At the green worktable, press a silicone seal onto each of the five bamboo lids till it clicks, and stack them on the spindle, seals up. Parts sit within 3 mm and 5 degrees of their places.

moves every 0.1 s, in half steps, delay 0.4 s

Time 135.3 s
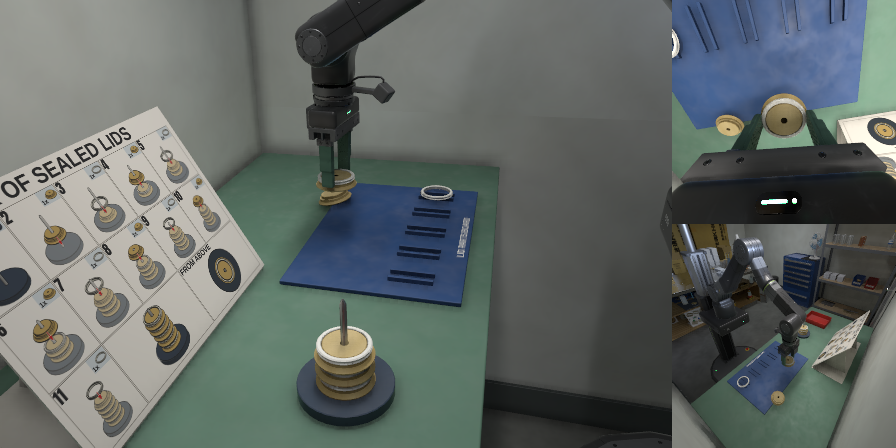C527 R496589468499600500464500407062e561472434

R503488415499496502500
R506486414499496502500
R505484416
R505482416500496500500
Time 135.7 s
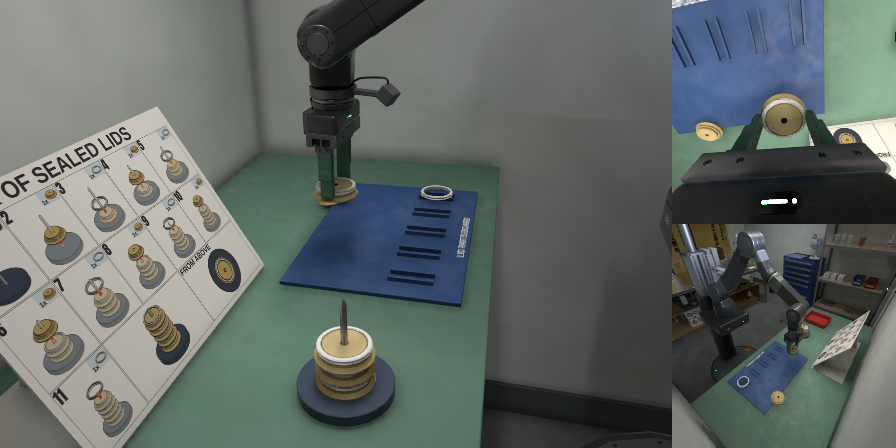C527 R496586449500600500466500406062e563468424

R508482415
R510484415500496500500
R505484416498496499500
R504484418498496499500
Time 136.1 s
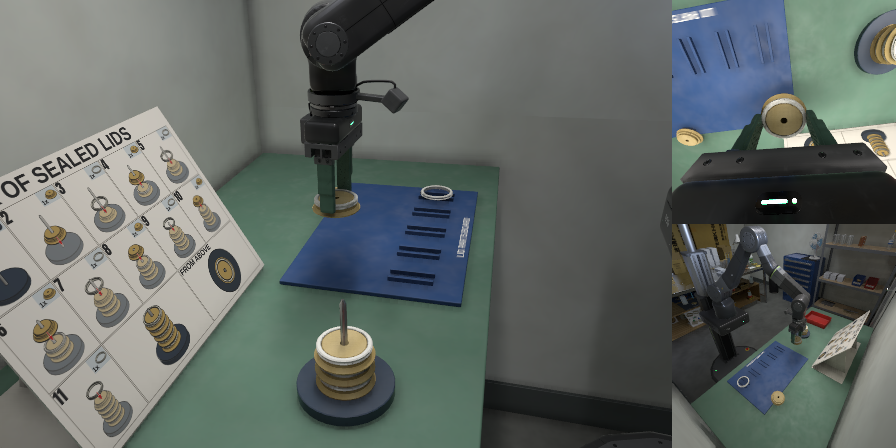C527 R497583430499600500469500405062e566464414

R504486418
R505488416499496502500
R504490418
R503494419500496500500
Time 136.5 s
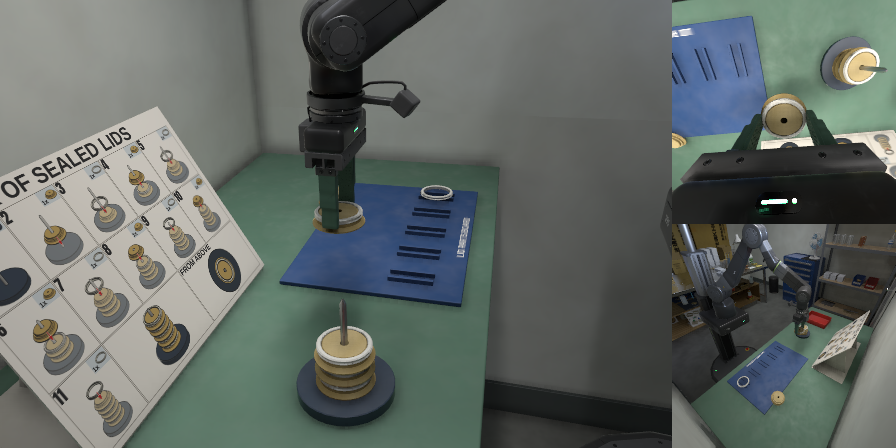C527 R498580409499600500472500404062e569462404

R506498419
R507500420497496501500
R508502434
R505506454500498500500
